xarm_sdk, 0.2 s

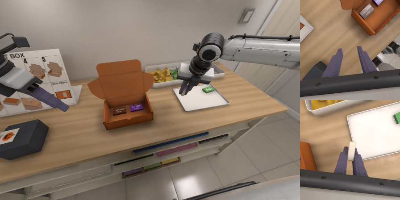R 523 -273 963, 33 -3 -94, -37 -92 -10, 13. L 484 252 1025, 14 -21 -97, -56 -82 10, 44. Base. Camera 149 -18 1326, 69 -15 -71, -22 -98 0
right.set_servo_cartesian([522.9, -272.5, 963.4, -174.2, -18.5, -23.6])
right.set_gripper_position(89)
left.set_servo_cartesian([484.0, 251.8, 1025.0, 174.1, -13.8, -32.7])
left.set_gripper_position(293)
base.move(0.0, 0.0, 0.0)

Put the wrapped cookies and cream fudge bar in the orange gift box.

right.set_servo_cartesian([519.6, -195.4, 965.3, -171.5, -18.8, -11.4])
right.set_gripper_position(0)
left.set_servo_cartesian([483.9, 251.8, 1025.0, 174.1, -13.9, -32.7])
